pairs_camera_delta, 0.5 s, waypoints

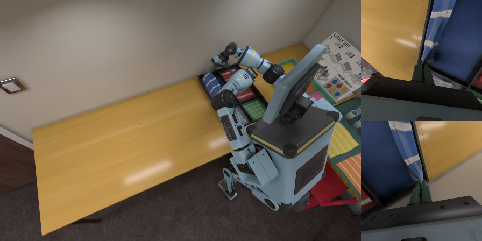R 212 -351 1337, -55 53 64, -75 1 -66, 3. L 294 -162 1241, -56 53 64, 75 -1 66, 3. Base. Camera 1943, 4 -46 -89

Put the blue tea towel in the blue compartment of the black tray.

R: position x=+19 y=+0 z=+20 rotation rx=+0.6 ry=-1.6 rz=-0.7 grip=-1 | L: position x=+25 y=-3 z=+21 rotation rx=+0.7 ry=-1.5 rz=-0.9 grip=-1 | base forward=+0 left=+0 turn_left=+0.0
